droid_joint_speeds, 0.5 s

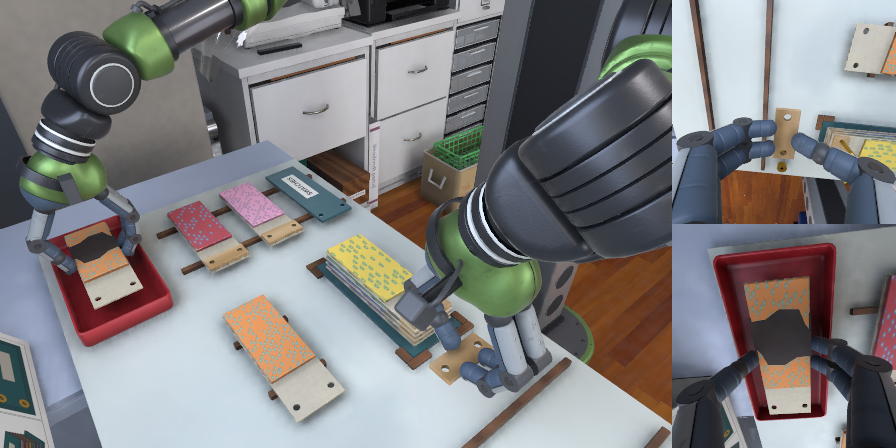R joints -10 39 39 -10 -39 -165, 736 -115 53, 0 1 -100, -100 0 0, 53, tips 0 -35 145, 12 35 146, -12 35 147. L joints 20 12 89 39 -111 82, 514 315 101, 0 3 -100, 1 -100 -3, 14, tips 0 16 129, 12 -15 131, -12 -16 131. Torso joints 663. Base. Camera 749 465 446, -46 -66 -60, -81 59 -3

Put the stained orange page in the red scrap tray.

[0.00, 0.06, -0.19, -0.03, 0.12, 0.04, 0.69, 0.000, 0.000, 0.000, 0.000, 0.000, 0.000, 0.000, 0.000, 0.000, 0.00, 0.00, 0.00, 0.00, 0.00, 0.00, 1.00, 0.000, 0.000, 0.000, 0.000, 0.002, -0.002, 0.000, 0.000, 0.000, 0.000, 0.000, 0.000, 0.000]
